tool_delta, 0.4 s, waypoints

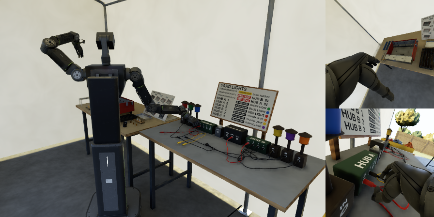R 308 695 1827, 46 88 14, 58 -18 -79, 16, tips 14 20 91, 14 59 92, 5 37 62, -9 34 55, -18 33 49. L -752 105 2053, 0 100 0, 6 0 -100, 81, tips 13 10 103, 18 -89 104, 3 -90 105, -11 -90 102, -24 -88 86. Base. Camera 1570, 0 28 96, 100 0 0

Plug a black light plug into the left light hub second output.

R443498429533511462501t500500500i500500500m500500500r500500500l500500500 L499500500500500500500 B500500500
